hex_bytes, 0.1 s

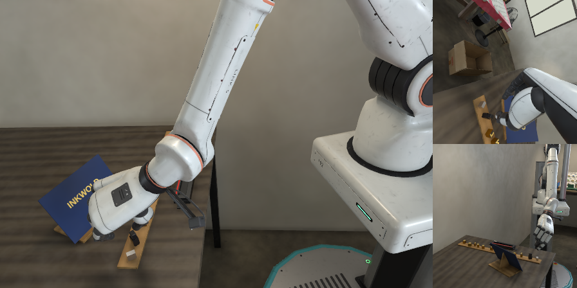R -241 550 481, -22 88 42, -90 -2 -44, 22, tips 21 36 176, 22 97 178, 9 62 106, -14 57 94, -30 55 85. Camera 663, -3 56 83, 100 5 0

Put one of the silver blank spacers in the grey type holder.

835803847800800800D6F800800800800800800800800800800800800800800800
